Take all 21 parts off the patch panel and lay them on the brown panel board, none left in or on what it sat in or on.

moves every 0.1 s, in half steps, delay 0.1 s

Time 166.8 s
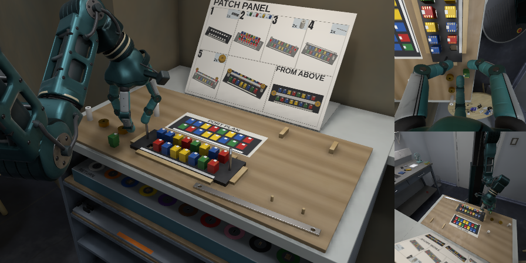C531 R468596421500600500410500456033t500475653i522512653m479512652e442573358

R554542487
R525550493
R506542499
R500528500
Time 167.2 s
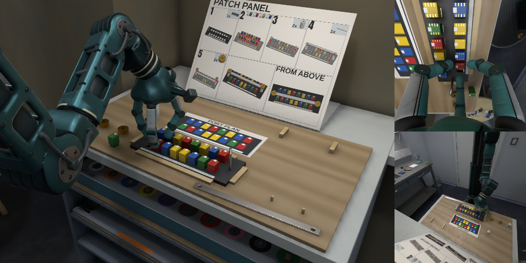C531 R478605418499600500410499456034t500475653i522513653m478513653e446575354

R500514500
hold
R500500500t500499500
hold
Rt500503500i497499500m503499500
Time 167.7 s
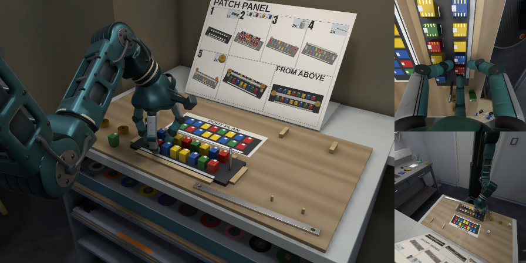C531 R478608418500600500410500456033t500475652i522513653m478513653e445575352

Rt500505500i496497500m504497500
Rt500505500i495497500
Rt500505500i495497500m505497500
Rt500502500i498499500m502499500
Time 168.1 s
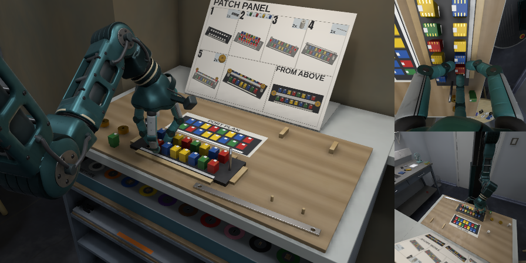C531 R478608418500600500410500456025t500480653i518510653m482511653e445575352

Rt500510495i487492493m513492493
Rt500519489i476486483m523487484
Rt500522488i473485481m524486483
R502498500t500520489i475486483m518489488
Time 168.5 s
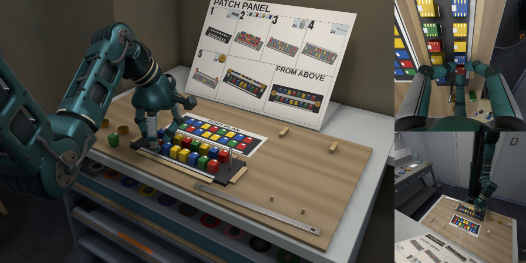C531 R478608418500600500410500456015t500483651i515509651m490506649e445575352

R509496494t500517491i479488486m514492491
R518496488
R520498488t500519490i476486484m517490489
Rt500522488i473484481m519489487
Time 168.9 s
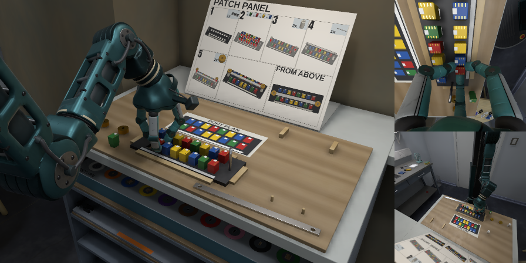C531 R479608418499600501410500455015t500483651i515509651m490506648e446576351

R502500498498500498500t500525485i470482476m523487483
R491498504i470482476
R493492504i470482476m522487484
R496486501t500523487i473483480m519489487
